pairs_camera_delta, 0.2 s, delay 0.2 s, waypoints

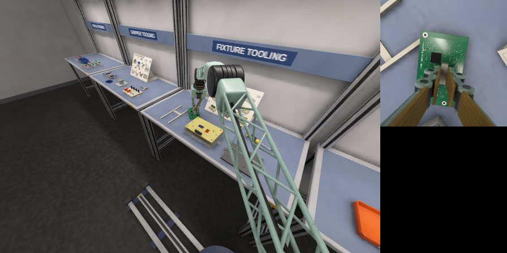R 47 -143 1166, -9 69 72, 99 -3 15, 13. Camera 1590, 0 -73 -68

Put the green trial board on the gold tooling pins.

position x=+8 y=-30 z=-67 rotation rx=+0.1 ry=+0.0 rz=+0.0 grip=-5
